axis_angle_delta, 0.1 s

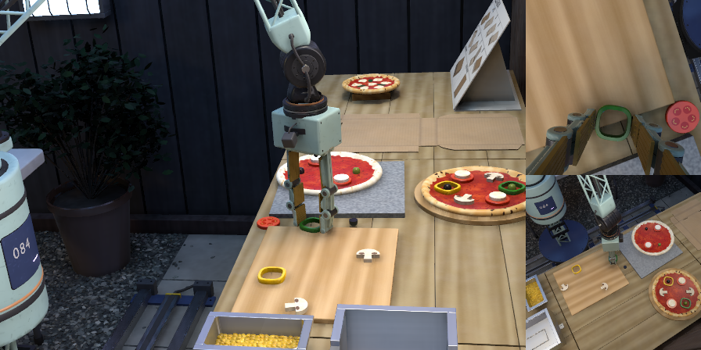R 710 195 37, 0 0 -100, -89 46 0, 56. Camera 973 -1309 780, -22 90 -39, 98 20 -8

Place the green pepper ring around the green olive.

position: 0.0 0.0 0.5; gripper: 5.3
